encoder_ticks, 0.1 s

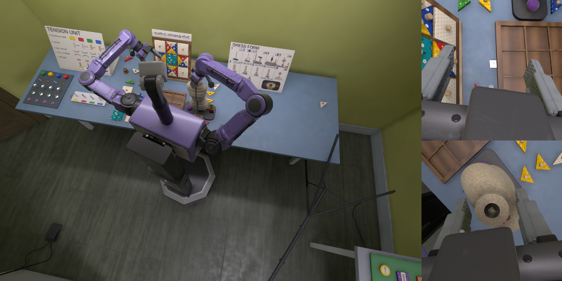R joints 147 31 67 117 -22 -71 16, 361 10 344, 8 33 -94, 97 -25 0, 57. L joints 81 91 105 103 -16 -98 -44, 442 350 248, 7 -70 -71, -100 -9 0, 89. Torso joints 745. Base. Camera -265 -390 1331, 32 16 -93, 44 -90 -1
3719,2396,2815,3383,1801,1239,2228,57,2967,3080,3239,3216,1868,932,1547,89,745,0,0,2048

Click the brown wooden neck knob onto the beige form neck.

3735,2406,2824,3370,1833,1205,2229,57,2966,3089,3235,3207,1855,921,1557,52,745,0,0,2048
